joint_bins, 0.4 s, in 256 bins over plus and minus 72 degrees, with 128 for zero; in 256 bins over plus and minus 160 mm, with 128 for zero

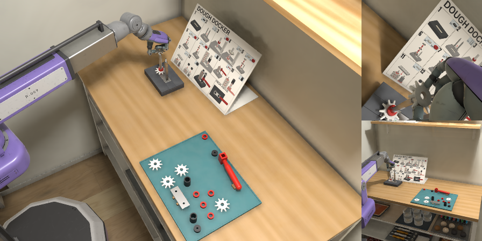R joints 1 92 174 -13 -55 17, 820 -29 157, 2 -4 -100, 97 -26 3, 15, tips 17 23 104, 17 73 105, 7 34 78, -8 30 71, -17 31 63. Torso joints 708. Base. Camera 29 -940 1172, 45 44 -78, 70 -71 0

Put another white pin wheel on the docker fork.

128 127 128 128 129 128 32 128 128 128 128 128 128 128 128 128 128 128 128 128 128 128 128 128 128 128
